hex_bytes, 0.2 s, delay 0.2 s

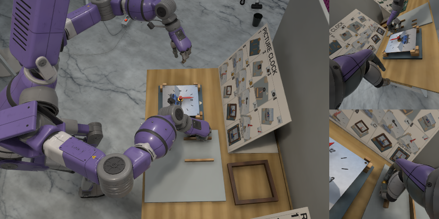R 96 1038 480, 0 100 0, 100 0 1, 3, tips 18 32 106, 19 58 107, 6 43 74, -10 40 66. L 32 966 820, 0 100 0, -64 1 77, 16, tips 15 -25 125, 15 -68 125, 6 -43 74, -10 -41 66. Base. Camera 1043, -3 86 50, 100 4 0

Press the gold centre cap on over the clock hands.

800800800800800800FFF7F58208028027ED80A8018007EE8008017E0800800800800800800D6D800800800800800800800800800800800800800800800
